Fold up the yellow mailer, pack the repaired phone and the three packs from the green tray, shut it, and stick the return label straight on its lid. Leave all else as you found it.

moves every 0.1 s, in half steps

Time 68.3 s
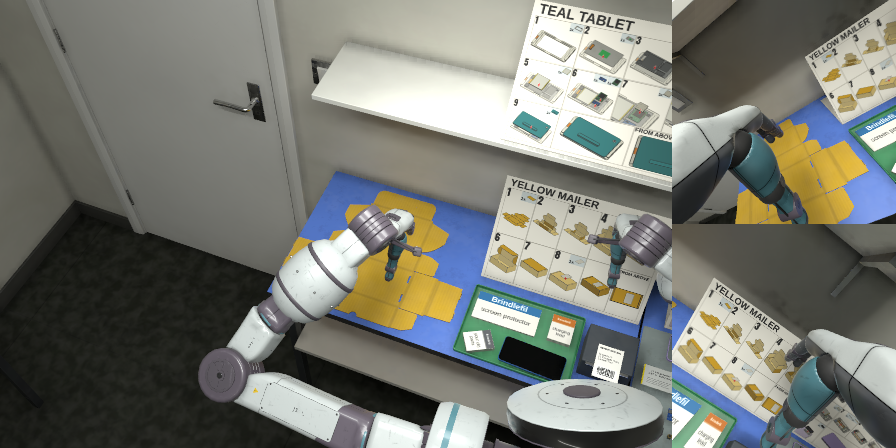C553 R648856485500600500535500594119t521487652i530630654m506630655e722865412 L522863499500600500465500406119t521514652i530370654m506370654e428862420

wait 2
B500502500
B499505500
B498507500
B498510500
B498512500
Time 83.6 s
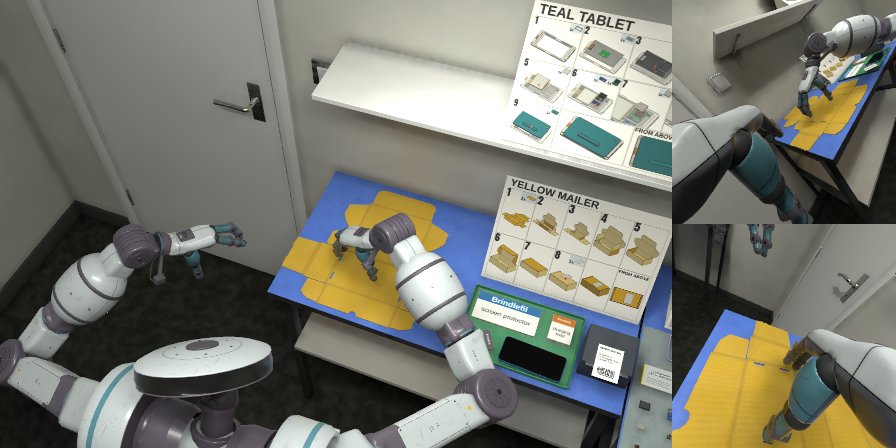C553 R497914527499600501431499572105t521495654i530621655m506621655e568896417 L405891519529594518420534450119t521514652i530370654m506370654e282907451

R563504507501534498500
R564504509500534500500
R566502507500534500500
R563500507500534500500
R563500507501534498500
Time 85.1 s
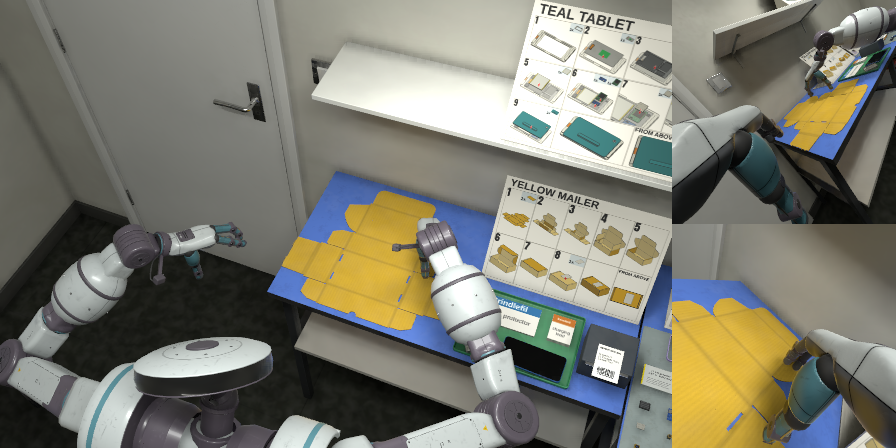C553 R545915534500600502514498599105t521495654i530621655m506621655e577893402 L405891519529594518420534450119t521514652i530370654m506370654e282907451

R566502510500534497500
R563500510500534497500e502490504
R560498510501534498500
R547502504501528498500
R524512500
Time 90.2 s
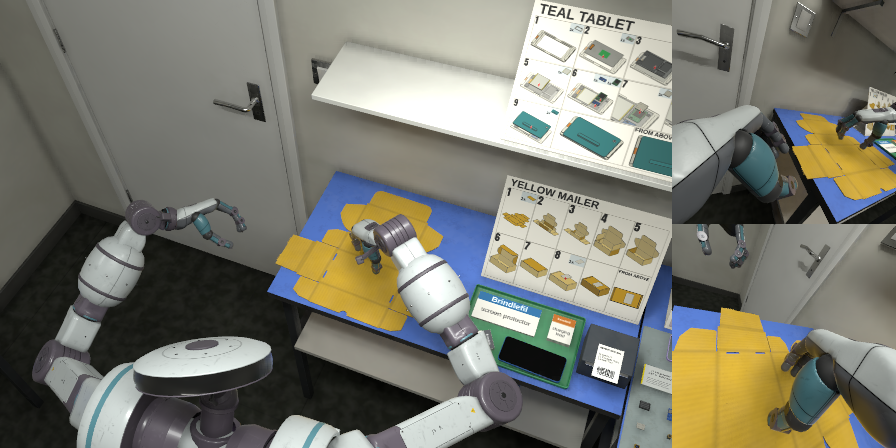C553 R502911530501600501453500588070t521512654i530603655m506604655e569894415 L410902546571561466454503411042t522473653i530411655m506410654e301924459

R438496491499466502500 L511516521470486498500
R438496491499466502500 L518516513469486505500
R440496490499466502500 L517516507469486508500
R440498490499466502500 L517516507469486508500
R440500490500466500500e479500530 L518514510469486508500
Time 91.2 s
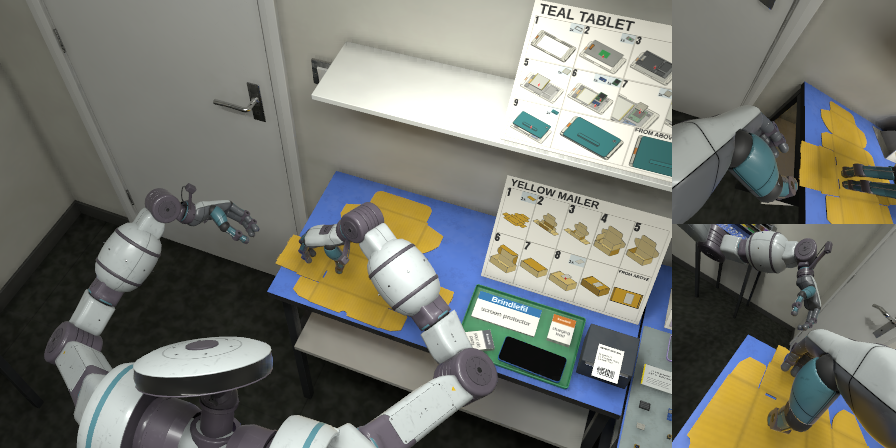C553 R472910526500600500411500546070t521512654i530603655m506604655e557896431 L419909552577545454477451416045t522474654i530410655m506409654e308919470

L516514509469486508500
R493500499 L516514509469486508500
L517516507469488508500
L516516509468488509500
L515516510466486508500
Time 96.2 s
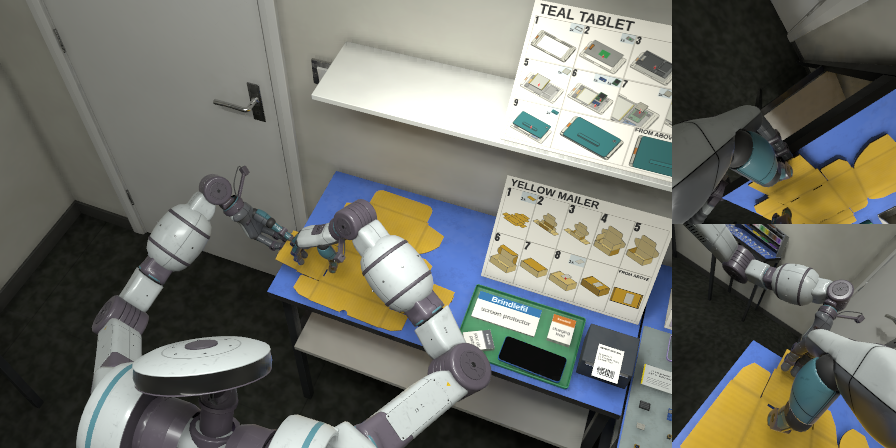C553 R468910525500600500409500541070t522512654i530603655m506604655e555896433 L446920555589518458516402492000t521453654i530432656m506432656e336918487

L505490497t501492497i500513496m500502498
L500494500t501486494i499510496m500503497
L500494500t502485494i499510496
L500494500t501485495i499511496m500504498
hold
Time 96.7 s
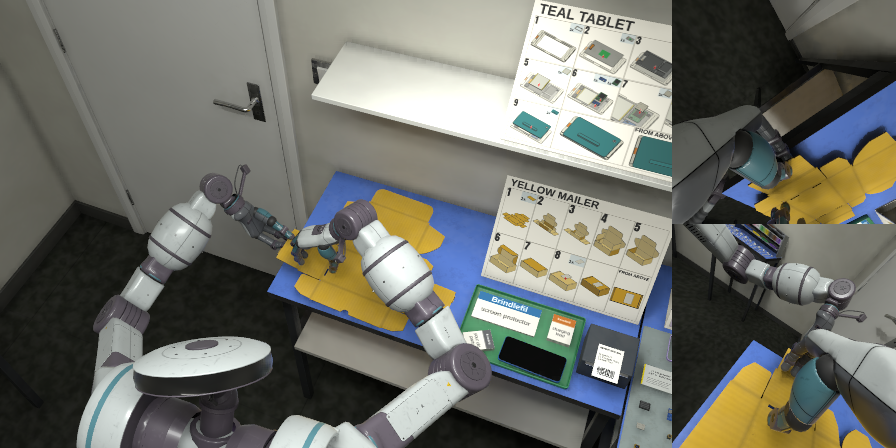C553 R468910525500600500409500541070t522512654i530603655m506604655e555896433 L446918554589517458516402492000t521452653i530434655m506433654e337918488

L500498500
hold
hold
L483502501
L465504501498500499500
L453506502
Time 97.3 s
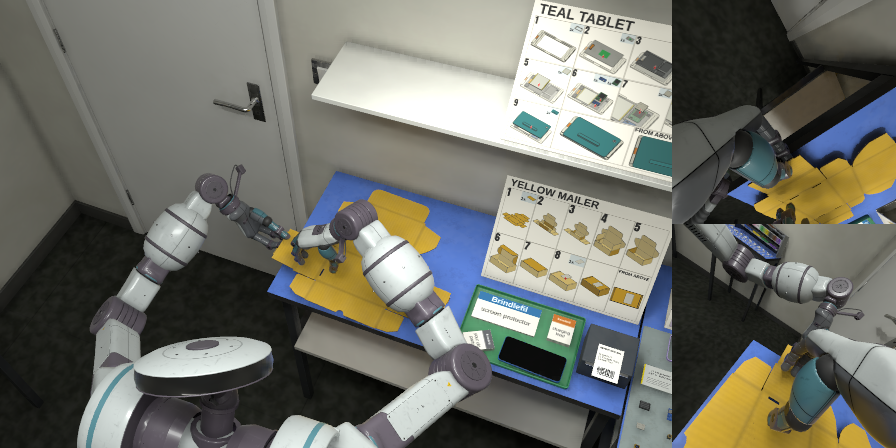C553 R468910525500600500409500541070t522512654i530603655m506604655e555896433 L442918554589517458515401493000t521452653i530434655m506433654e334918487

L453506502498500496500
L456506501
L457506500500498497500
L459506498498498499500
L456504501
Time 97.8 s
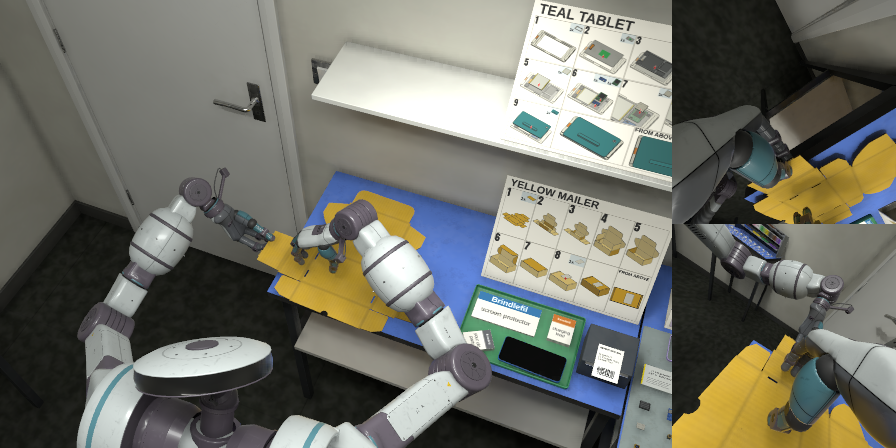C553 R468910525500600500409500541070t522512654i530603655m506604655e555896433 L431920554590515459513401494000t521452653i530434655m506433654e327919483

L456502501498500496500
L456504501
L456504501
L457502500500498497500
L457504500
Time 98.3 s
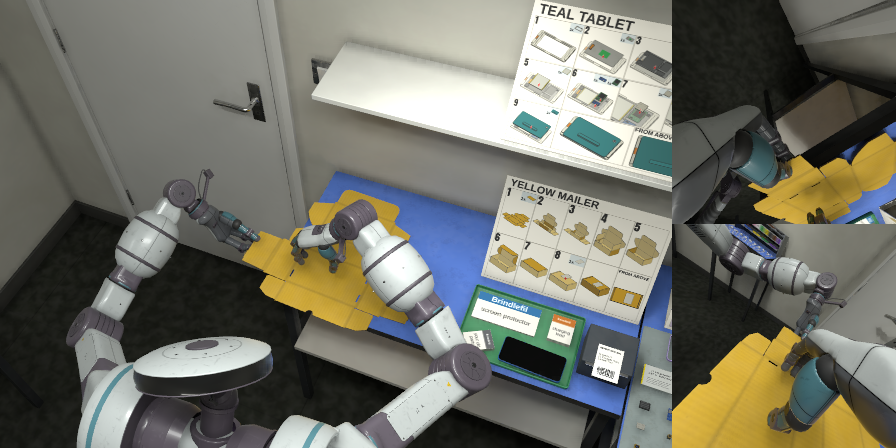C553 R468910525500600500409500541070t522512654i530603655m506604655e555896433 L420921555591512460511401495000t521452653i530434655m506433654e320919479

L457506500
L456504504497500497500
L458510503
L462510501500500497500
L470510500501500498500
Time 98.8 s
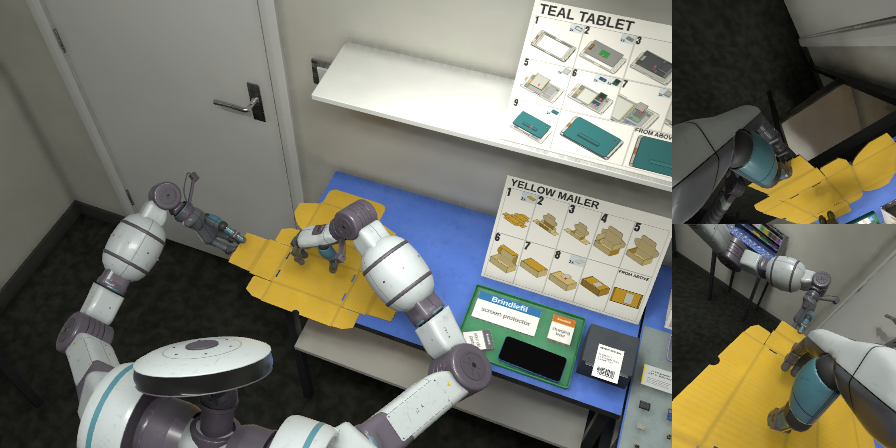C553 R468910525500600500409500541070t522512654i530603655m506604655e555896433 L410922555591510460509401496000t521452653i530434655m506433654e314918476

L473510500
L475512502
L473510503
L473508503
L482506503
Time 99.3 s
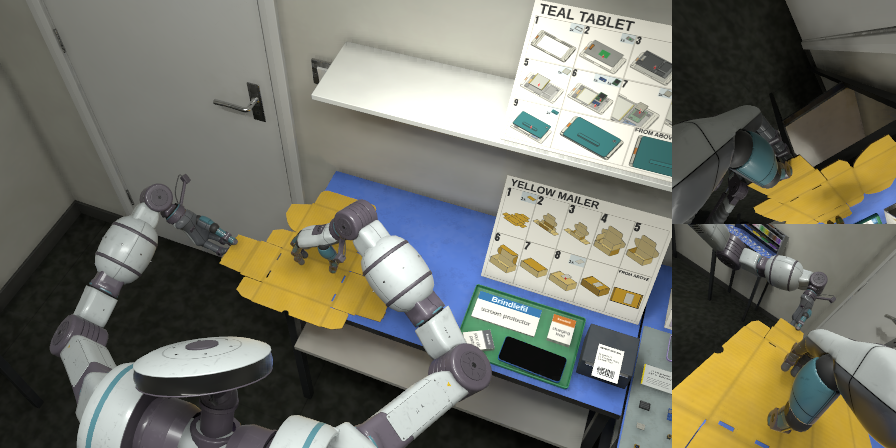C553 R468910525500600500409500541070t522512654i530603655m506604655e555896433 L403925556591510460509401496000t521452653i530434655m506433654e311918474

hold
hold
hold
hold
R501516496
R501532493
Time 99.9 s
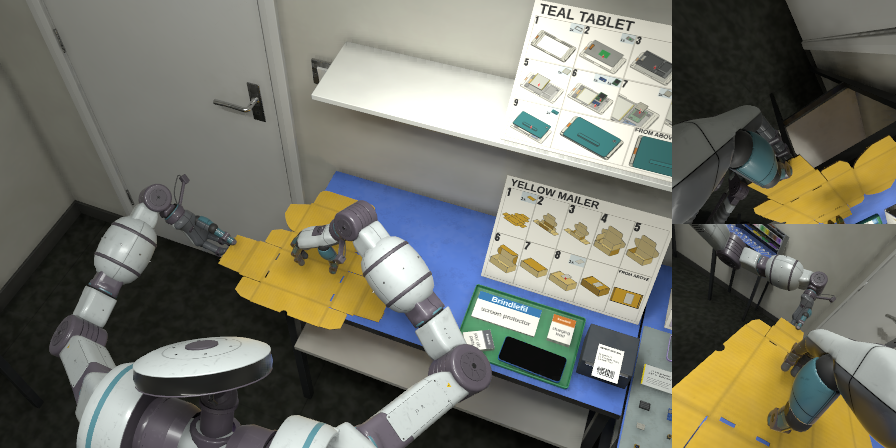C553 R468912525500600500409500541070t522512654i530603655m506604655e555896433 L403925556591510460509401496000t521452653i530434655m506433654e310918473

R502544489500500503500
R501538490
R499532492e508512485
R498520496
R498514499
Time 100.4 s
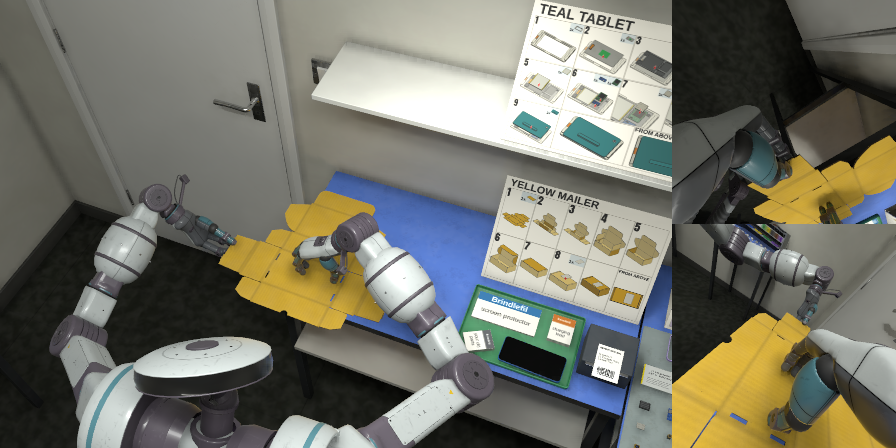C553 R468919523499600500409499541070t522512654i530603655m506604655e557900429 L403925556591510460509401496000t521452653i530434655m506433654e310918473

R500512500
R502514501
R502514501
hold
Rt499500500
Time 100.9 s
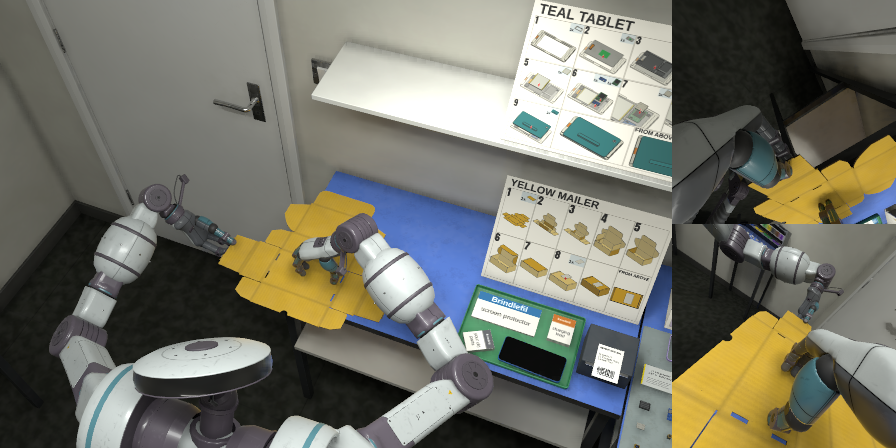C553 R468920523500600500409500541070t522512653i530603655m506604654e556901429 L403925556591510460509401496000t521452653i530434655m506433654e310918473

hold
Rm500499500
hold
R500514500504500501500 Lt501492497i500505498m500502499
R500512497508500499500 L499502502t500499500i500501500m500501500
R498512496513500498500 L497502503t500501500i500499500m500499500
R498512496515500498500i500501500 L497502503m500499500
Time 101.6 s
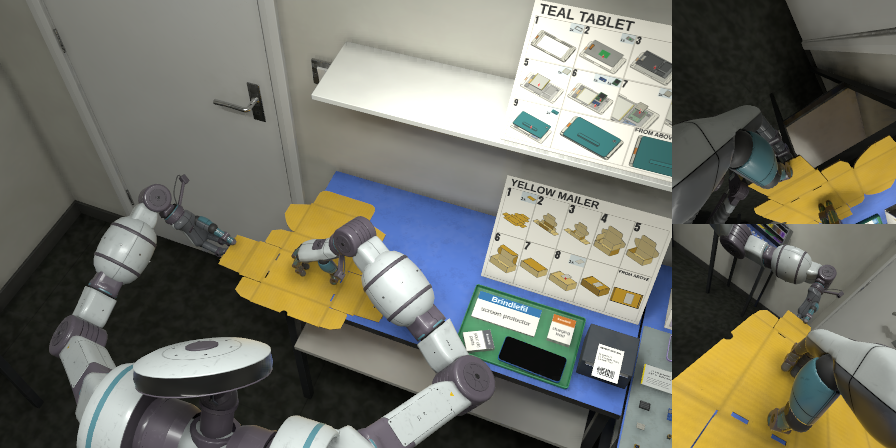C553 R468920523502600506409499541070t521512653i530602654m506603654e557901428 L403925556591510460509401496001t521454653i530433656m505432654e310918473

R498514496515500498500 L497502503t500500499i500499500m500498500
R500514494515500498500t499501500 L496502505t500501500i500499500
R498516496514500496500 L504502514t500505500i500495500m500495500
R498516496514500496500t500501500 L519500533500500503500t500509500i500489499m500492500
R500516497515498498500 L534498549502500504500t500511500i500487499m500489500
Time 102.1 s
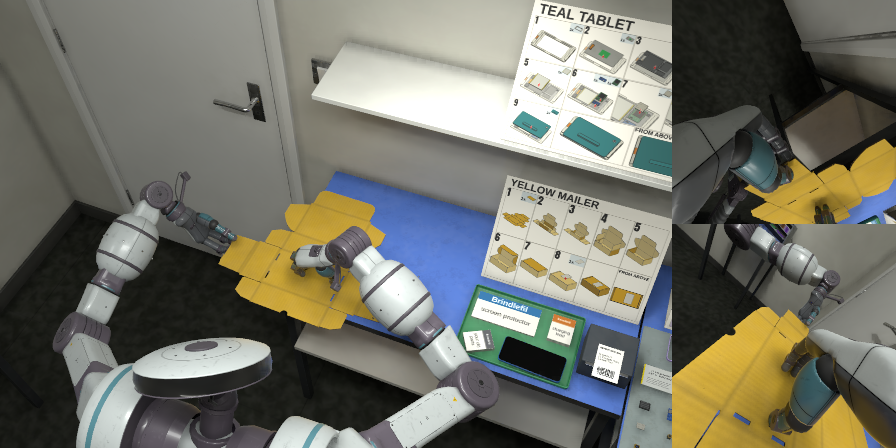C553 R468920522506598518409498541071t520512653i529602654m506603654e559902425 L405925560591511460510401495014t521460653i530425655m505425654e313917475

R500516497515498498500t501502500 L540496554502500504500t500511500i500488499m500488500
R500516497515498495500 L540496551502500504500t500511500i500490500m500488500
R500516497514498496500t501502500 L539498553502500504500t500511500i500490500m500489500
R500516497515498498500 L536498556502500504500t500507500
R500516497514500496500 L536498559502500504500
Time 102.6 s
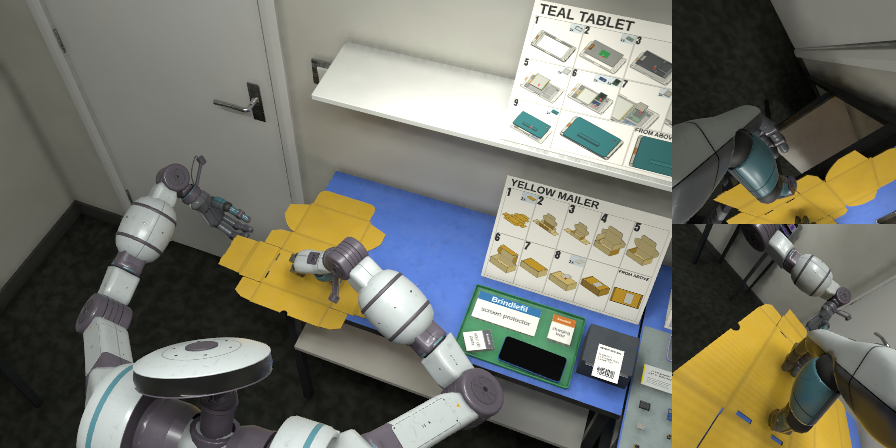C553 R468920521510595531409497540070t520512653i529603654m506603654e561904421 L414924573590514459513401494044t521474653i530410655m505409654e327913487

R498516499514500496500i501501501 L542498540502500504500
R498516499514498496500t502502500 L550500510
R500518497515498495500t502503500 L556502482
R500518497515498495500i501502500 L559502472e508514494
R500518497514498496500 L562500472
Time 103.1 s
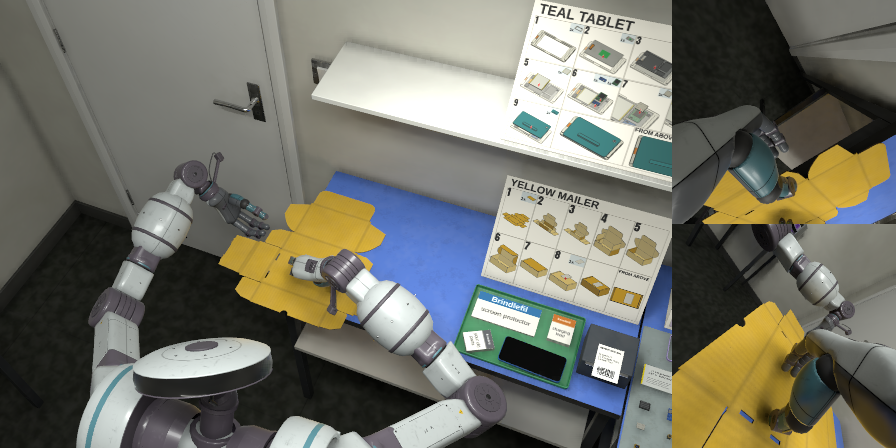C553 R467920520514589543408495539070t520513653i529603655m506603654e563906417 L427923572590516459514401493045t521475653i530409655m505409654e335913491

R498518499514498496500t502503501 L563500473
R498518499514498496500t503503501 L565504472
R498518499514498496500 L565506472
R498518499514498496500 L563506473
R497518500514496496500 L562504475
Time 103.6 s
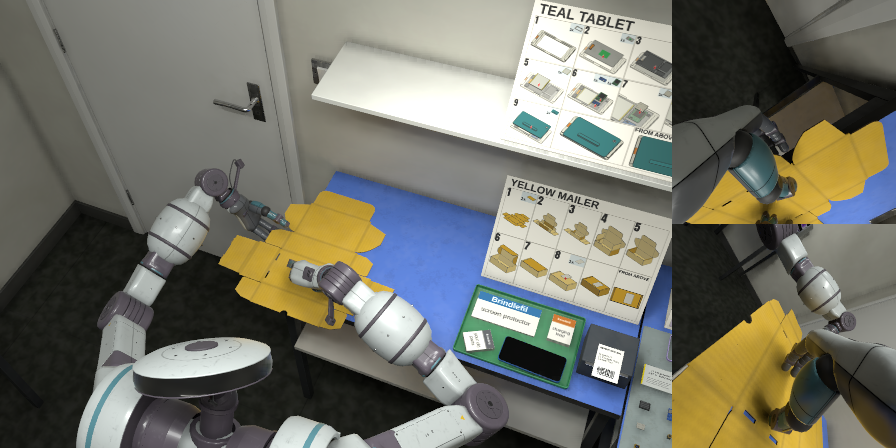C553 R467920520517583553408495539070t520513653i529604655m506603654e564908413 L443924565590516459514401493045t521475653i530409655m505409654e340917490

R497516500511496496500t504503500 L550502480
R499516502 L526502488
Ri502501500
hold
Rt505503501
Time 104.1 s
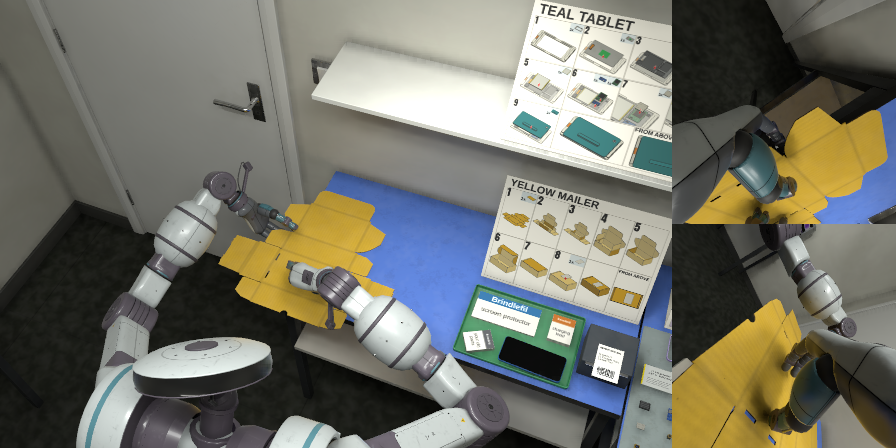C553 R467920519518580557407494538070t520513653i529603655m506603654e564909411 L448923563590516459514401493045t521475653i530409655m505409654e342918490

Ri502501500
hold
L500504503
Rt505503500 L502504504
L502504504
hold
Rt506503500i502500500
hold
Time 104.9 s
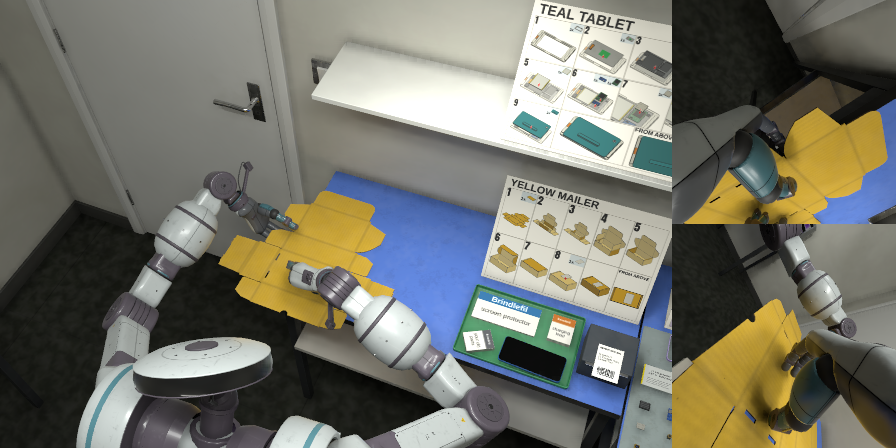C553 R467920520518580557407495537070t521512653i530603654m506603654e564909412 L448924563590516459514401493045t521475653i530409655m505409654e342918490

hold
Ri502500501 L502496504
L502490504
Rt506504500 L502486504
R500516503499500502500 L502486501
L500486500508502497500
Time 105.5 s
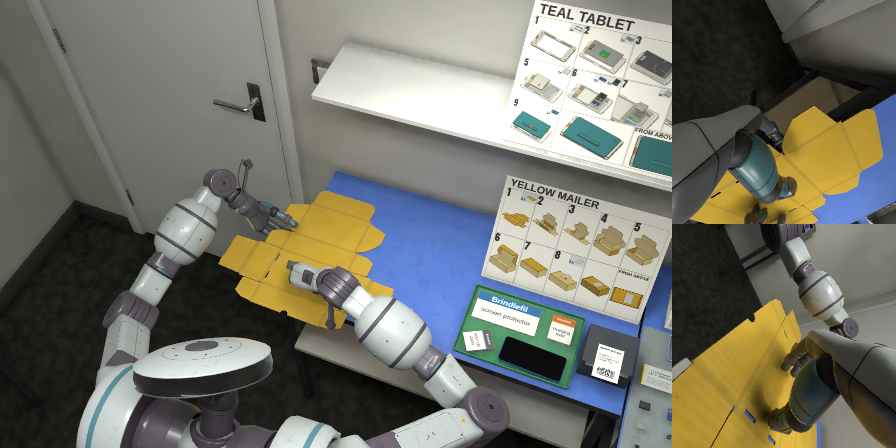C553 R467920520518580557407494537070t521512653i530603655m506603654e564909411 L448921563590516459514401493045t521475653i530409655m505409654e343917490

L500486497518504492500
L497488497522504490500
L498490499522502490500
Rt506504500 L500490497521502489500m501501500
Ri502501499 L500488494522504487500i500502500
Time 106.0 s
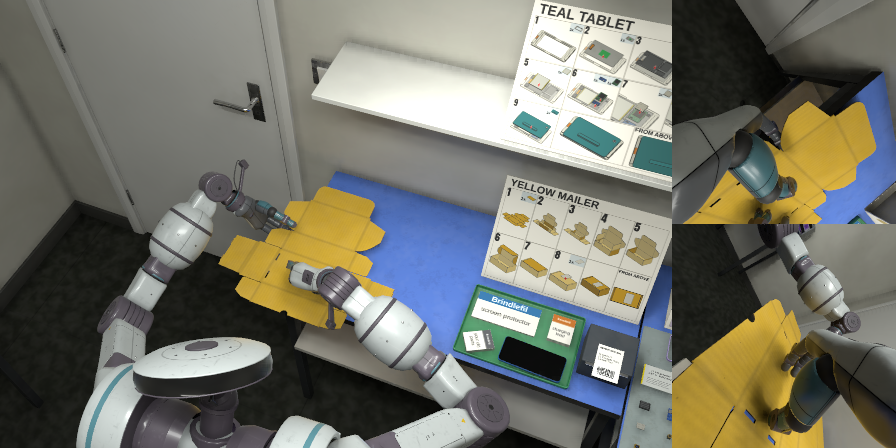C553 R467920520518580557407494537070t521512653i530603655m506603654e564909411 L448918562590516460507403476047t521475653i530407655m505408654e339920487

L500488494523504489500i500503500
Rt507505501 L500488494522504490500
Ri501500500 L502488491522504490500i500504499m500502500
L502488489521504489500i500505499
Ri501500501 L502488489522504487500i500506499
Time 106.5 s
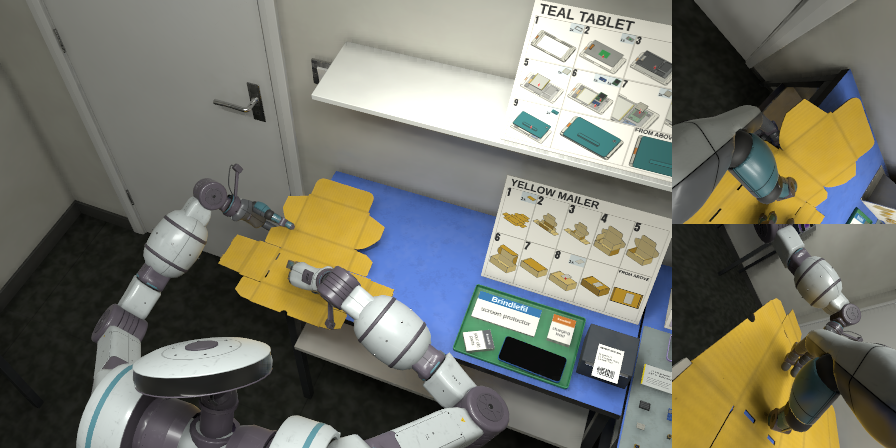C553 R467920520518580557408494538071t521512653i530604654m506603654e564909412 L448915560590516460497410457047t521475653i530407655m506408655e334923483

L502490489522504487500
Rt507505500 L502490489523504489500i500506500m500503500e480514483
Re504500495 L502490489522504490500i500507499
L499490489521504489500
L498492487521504489500m499502499
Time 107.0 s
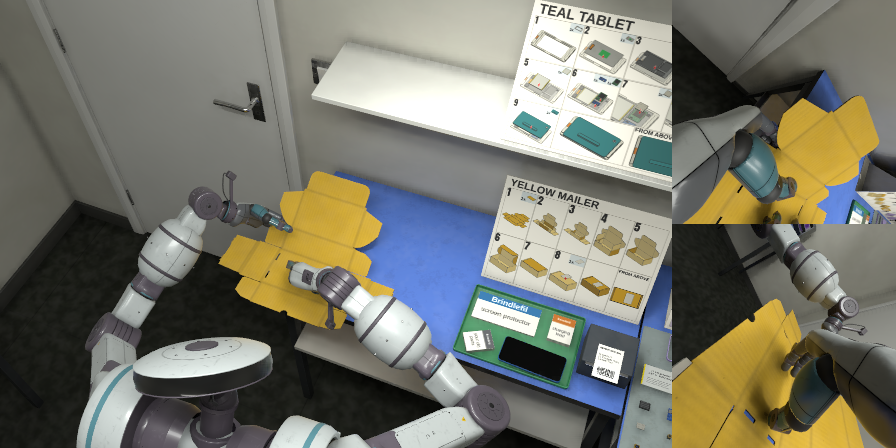C553 R467920520518580557407494537070t521512653i530603655m506603654e565908412 L448912558590516460488420441045t521475653i530409654m506410655e330927479

L496492489522504487500
L496492489523504489500
L495494488521504489500i500505500
L493492486521504489500
Ri501500500 L495494488522504487500
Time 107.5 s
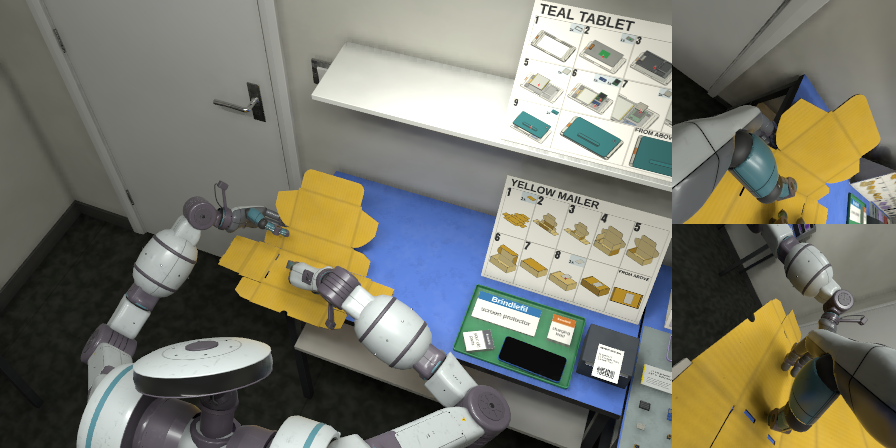C553 R467920520518580557407494537070t521512653i530603655m506603654e565908412 L446910554590516460479434427045t521475653i530410655m505410654e327931473

Ri500499500 L495494488523506489500i500504500m501500500
L494496489522506490500
Rt507506500 L494496489519504490500
L495498493512502492500i500503499
hold
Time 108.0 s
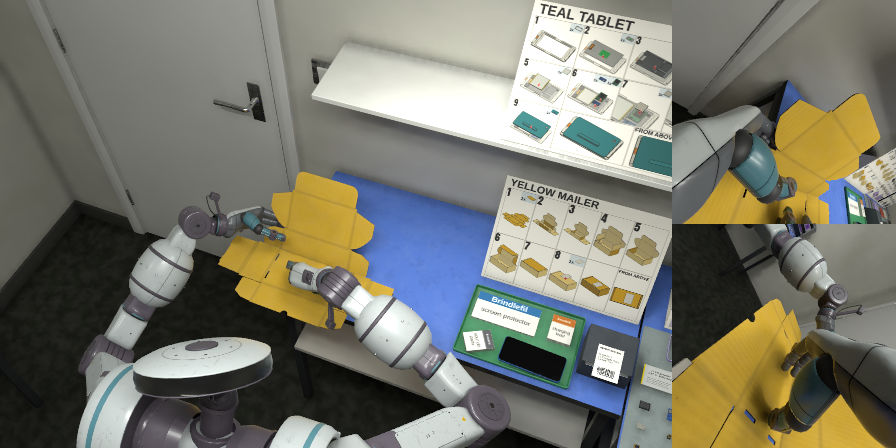C553 R467920520518580557407494537070t521513653i530603655m506603654e565908412 L445909552590516460472450418045t521475653i530410655m506409654e325935467

hold
hold
L498502496510502495500
L495500490518502492500
L493500486522504490500
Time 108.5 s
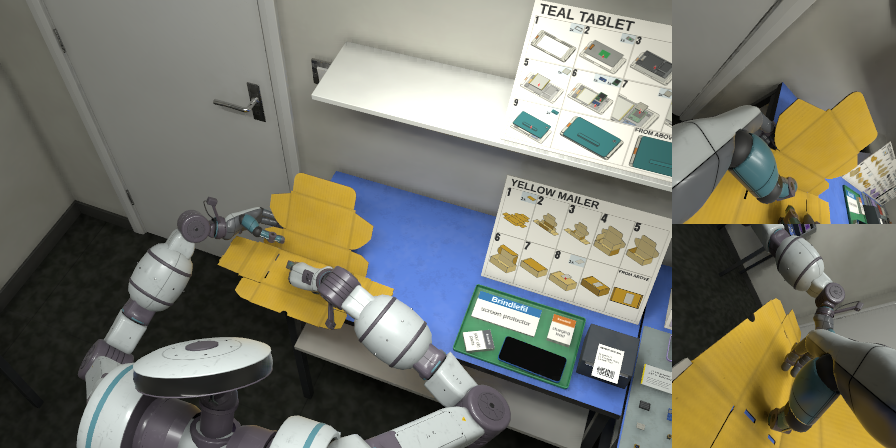C553 R467920520518580557407494537070t521513653i530604655m506603654e565908412 L444908550590516460470458415045t521475653i530409655m506409654e324937465

L493500486522504490500
L495502488523504489500
L495502488522504487500
L493502486521504489500
L492502488522504490500m500499500
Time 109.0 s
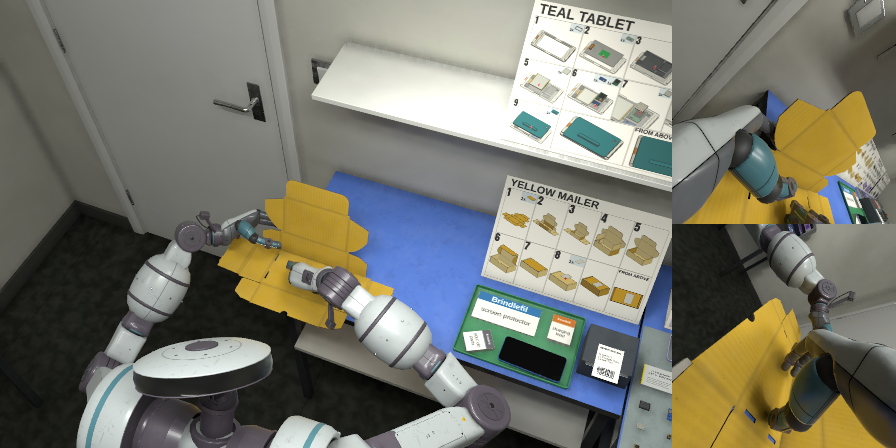C553 R467920520518580557407494537070t521513653i530604655m506603654e565908412 L442908547590516460464478409045t521475653i530410655m506410654e325943458

L492504488523504489500
L493506486523506489500
Rt508505499 L495506488522506490500
L495506488519504490500i500503500
L496504489515504492500m500501500
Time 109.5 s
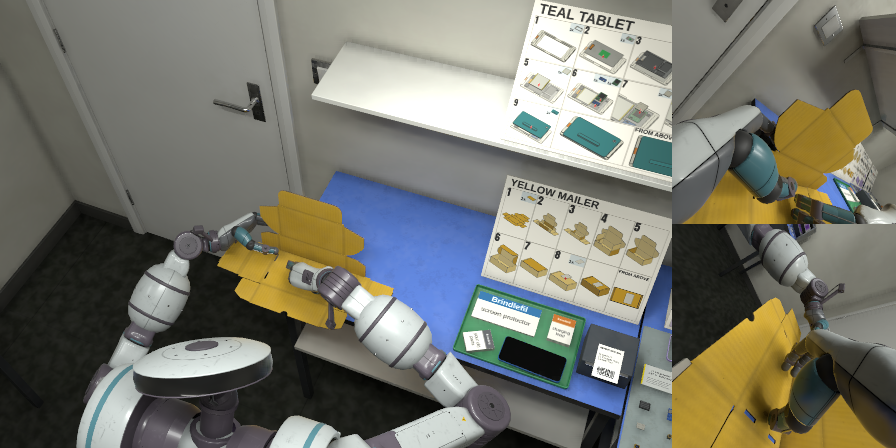C553 R467920520518580557407494537070t521513652i530604655m506603654e565908412 L440909544590516460460499408046t521475653i530409655m506409654e327948452

Rt508504500 L496504489
Ri500498501 L495502490505502497500
Rt508504501 L495502490
L496504489
L498504490
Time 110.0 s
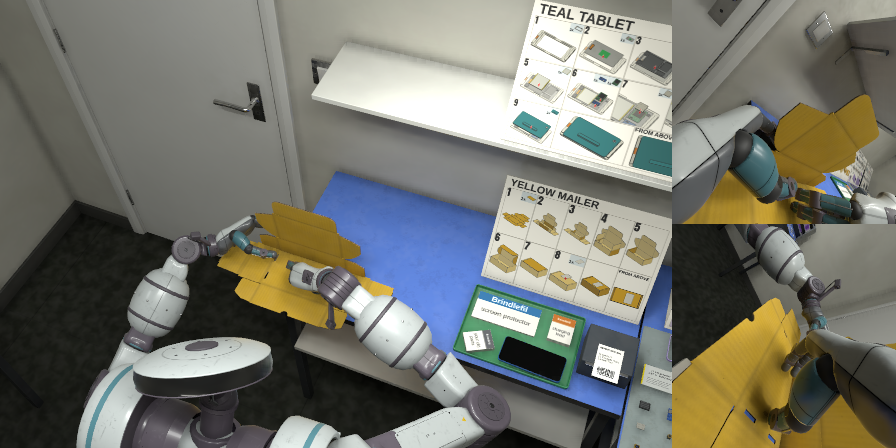C553 R467920520518580557407494537069t521513653i529603655m506603654e565908412 L439909541590516460459503409045t521475653i530410655m506409655e327950449

Rt508504501i501498500 L497504492i500503499
Ri501499499 L497504492
L495504490
L495504490i500501500
L497504492
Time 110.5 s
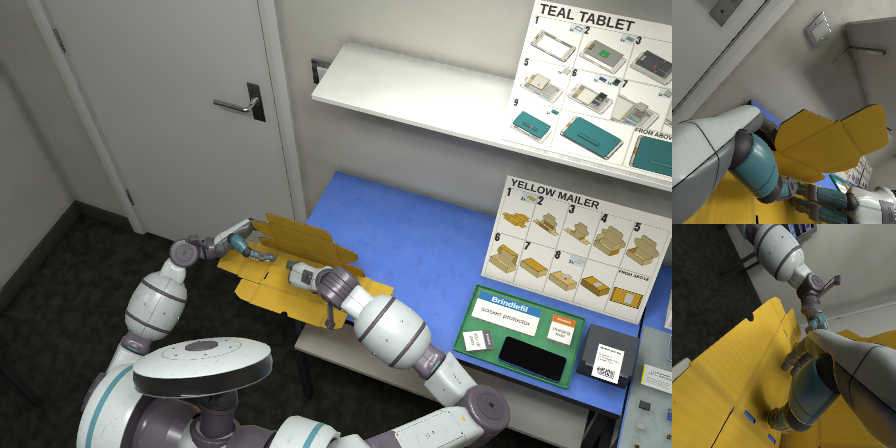C553 R467920520518580557407495537069t521513653i530603654m506603654e565908412 L438909539590516460459503409046t521475653i530411654m506407655e326951447

L497506492m500503499
hold
Rt508503500 Li501500500
Ri501498500 Li500499500m499505499
Li500498500
Lm500506499
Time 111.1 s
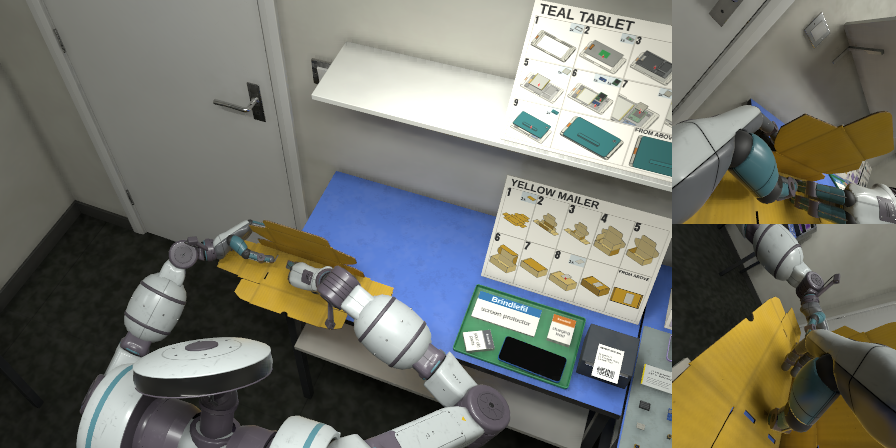C553 R467920520518580557407495537070t521513653i530603654m506603654e565908412 L438909538590516460459504409046t521475653i530410654m505407655e325951446

Rt508503501 L503504503m500506499
L505502510495498503500
Rt508502501i500498501 L507500514490496505500
L505500518489496504500m500504499
Rt508502500 L507502517492496503500
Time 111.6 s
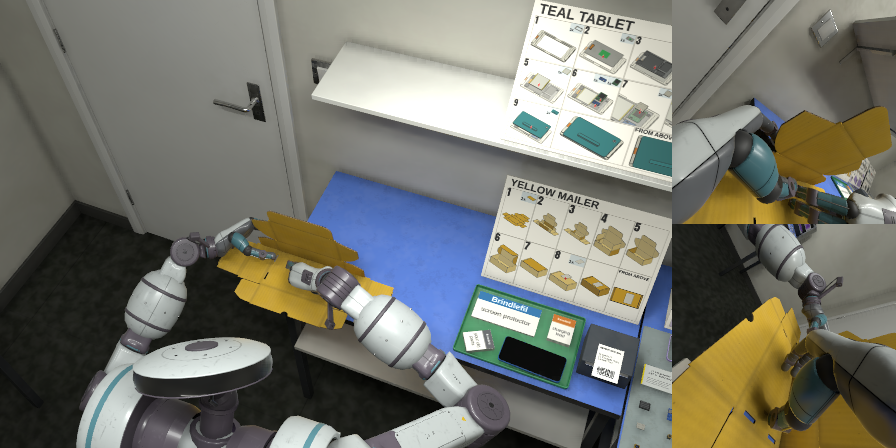C553 R467920519518580557407495537069t521513654i530603655m506603654e564908412 L439909541591515461461498408045t521475653i530409654m505410654e325949448

L507504514
L506504511
Rt508502500 L505506512
L504506514
L502508513m500502500
